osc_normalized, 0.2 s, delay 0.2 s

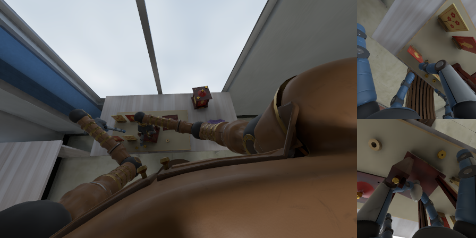R 527 98 837, 0 0 -100, 68 73 0, 29, tips 0 -24 178, 130 0 169, 1 25 178, -132 0 169. L 576 397 970, 0 0 -100, 95 -31 0, 24, tips 0 22 179, 145 0 158, 0 -21 179, -145 0 158. Camera 95 -20 1846, 41 -15 -90, -35 -94 0

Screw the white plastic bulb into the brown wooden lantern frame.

[-0.002, 0.000, 0.000, 0.001, 0.002, -0.011, 0.85, 0.000, 0.000, 0.000, -0.027, 0.000, 0.014, 0.000, 0.000, 0.000, 0.017, 0.000, 0.007, 0.000, -0.001, 0.000, 0.000, 0.000, 0.000, 0.76, 0.000, 0.000, 0.000, 0.000, 0.000, 0.000, 0.000, 0.000, 0.000, 0.000, 0.000, 0.000]
